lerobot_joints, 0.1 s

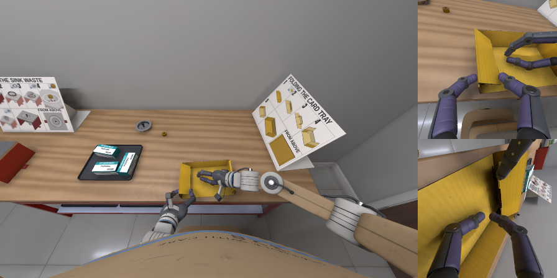R joints 23 20 -62 83 -23 -14 27, 356 35 26, 30 77 -56, 19 52 83, 6, tips 0 -12 146, 0 11 146. L joints -13 16 -69 108 61 -29 100, 287 105 38, 80 -14 -58, -5 -98 17, 38, tips 0 29 147, 0 -26 146. Torso joints 635. Base. Head 0 52. Camera 86 0 649, 62 0 -78, 0 -100 0
{"right_j1.pos": 23.5, "right_j2.pos": 19.6, "right_j3.pos": -62.4, "right_j4.pos": 83.5, "right_j5.pos": -23.3, "right_j6.pos": -13.7, "right_j7.pos": 26.6, "right_grip.pos": 5, "right_thumb_x.pos": 0.0, "right_thumb_y.pos": -12.2, "right_thumb_z.pos": 146.4, "right_index_x.pos": 0.0, "right_index_y.pos": 10.7, "right_index_z.pos": 146.3, "left_j1.pos": -13.1, "left_j2.pos": 15.8, "left_j3.pos": -68.9, "left_j4.pos": 107.7, "left_j5.pos": 61.2, "left_j6.pos": -28.8, "left_j7.pos": 99.6, "left_grip.pos": 30, "left_thumb_x.pos": 0.0, "left_thumb_y.pos": 28.7, "left_thumb_z.pos": 146.8, "left_index_x.pos": 0.0, "left_index_y.pos": -25.6, "left_index_z.pos": 146.4, "t1.pos": 635.4, "forward.pos": 0.0, "left.pos": 0.0, "turn_left.pos": 0.0, "pan.pos": 0.0, "tilt.pos": 51.6}

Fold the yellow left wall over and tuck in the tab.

{"right_j1.pos": 22.4, "right_j2.pos": 19.3, "right_j3.pos": -62.6, "right_j4.pos": 80.0, "right_j5.pos": -21.6, "right_j6.pos": -8.8, "right_j7.pos": 24.4, "right_grip.pos": 11, "right_thumb_x.pos": 0.0, "right_thumb_y.pos": -20.1, "right_thumb_z.pos": 147.6, "right_index_x.pos": 0.0, "right_index_y.pos": 11.1, "right_index_z.pos": 146.4, "left_j1.pos": -13.0, "left_j2.pos": 15.8, "left_j3.pos": -68.8, "left_j4.pos": 107.9, "left_j5.pos": 61.2, "left_j6.pos": -29.0, "left_j7.pos": 99.5, "left_grip.pos": 25, "left_thumb_x.pos": 0.0, "left_thumb_y.pos": 23.7, "left_thumb_z.pos": 145.3, "left_index_x.pos": 0.0, "left_index_y.pos": -21.1, "left_index_z.pos": 145.4, "t1.pos": 634.7, "forward.pos": 0.0, "left.pos": 0.0, "turn_left.pos": 0.0, "pan.pos": -0.1, "tilt.pos": 51.6}
